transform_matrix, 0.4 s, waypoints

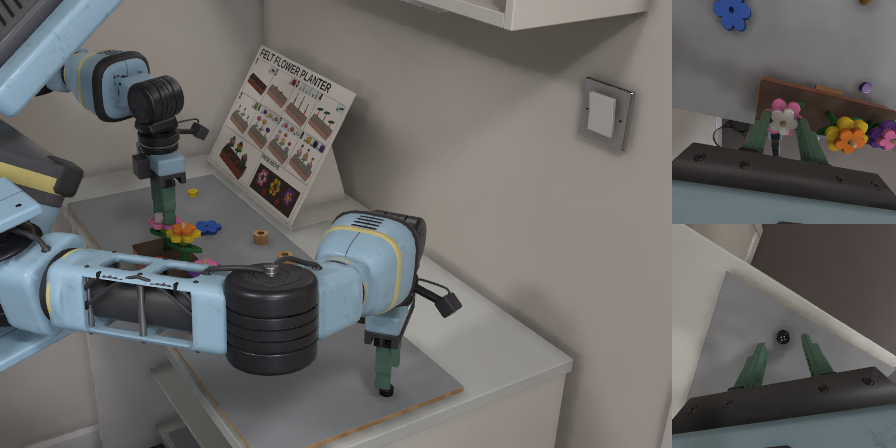R 515 -434 52, 0 0 -100, -84 -55 0, 48. L 462 86 122, 0 0 -100, -16 -99 0, 37. Base. Camera -214 -1161 784, 59 68 -44, 76 -65 1
right matrix: 0.548 -0.837 -0.004 0.515 -0.837 -0.548 -0.002 -0.434 -0.001 0.004 -1.000 0.052; gripper: 0.048
left matrix: 0.987 -0.162 -0.004 0.462 -0.162 -0.987 -0.001 0.086 -0.003 0.002 -1.000 0.122; gripper: 0.037
base: 0.000 0.000 0.000

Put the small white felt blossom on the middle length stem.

right matrix: 0.548 -0.837 -0.004 0.515 -0.837 -0.548 -0.002 -0.434 -0.001 0.005 -1.000 0.053
left matrix: 0.987 -0.163 -0.005 0.462 -0.163 -0.987 -0.001 0.086 -0.005 0.002 -1.000 0.121; gripper: 0.051
base: 0.000 0.001 0.000
